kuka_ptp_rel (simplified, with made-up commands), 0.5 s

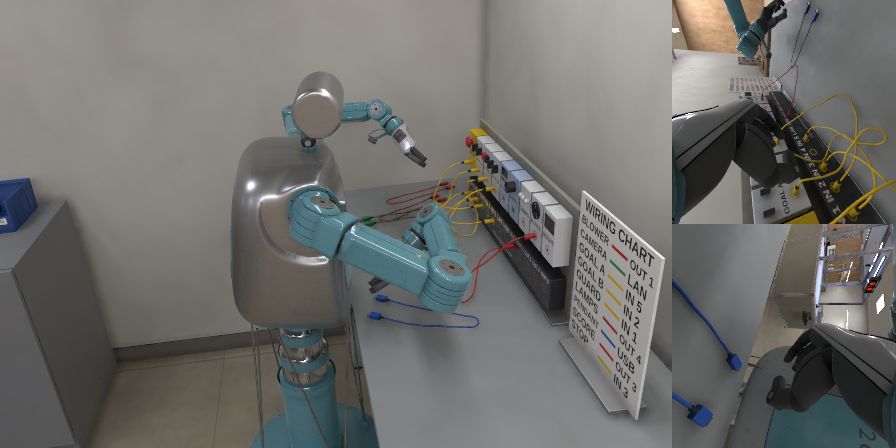R joints 74 32 -84 120 122 -107 -154, 209 -119 98, -56 37 -74, -56 -83 1, 15, tips 17 26 107, 17 68 108, 6 44 74. L joints 93 99 -78 124 120 -46 -89, 438 348 229, 67 0 -75, -1 100 -1, 11, tips 18 -28 106, 18 -66 107, 6 -43 74. Torso joints 274. Base. Camera 76 -1429 921, 3 90 -44, 99 -8 -9

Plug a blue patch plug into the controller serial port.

R: PTP_REL {A1 -3.47, A2 -1.54, A3 -3.45, A4 -2.59, A5 -6.63, A6 0.46, A7 -3.91}
R: GRIP(15.1)
L: PTP_REL {A1 -0.01, A2 -0.03, A3 -0.04, A4 -0.09, A5 0.05, A6 0.00, A7 -0.09}
